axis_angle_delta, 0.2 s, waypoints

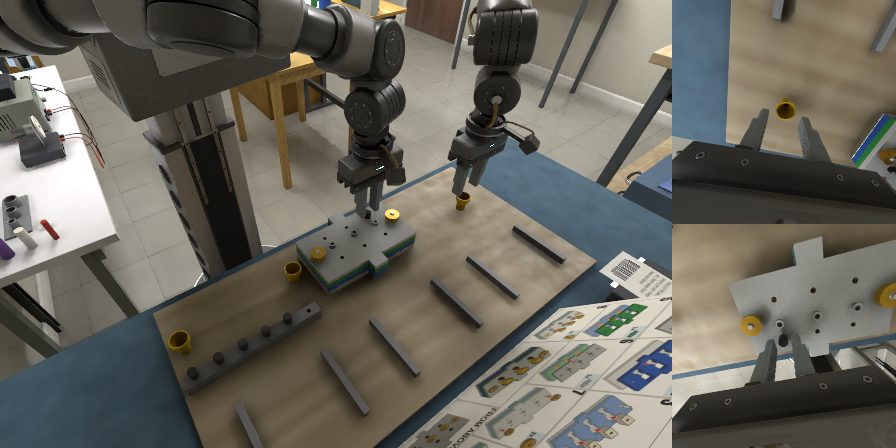R 462 84 80, 0 0 -100, -14 -99 0, 22. L 549 291 72, 0 0 -100, -13 -99 0, 42. Camera 799 -312 554, -52 48 -71, 68 73 -1

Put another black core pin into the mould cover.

right position: 0.8 -2.9 1.3; rotation: -0.29 0.96 0.00 0.5; gripper: 2.5
left position: 0.0 0.0 0.0
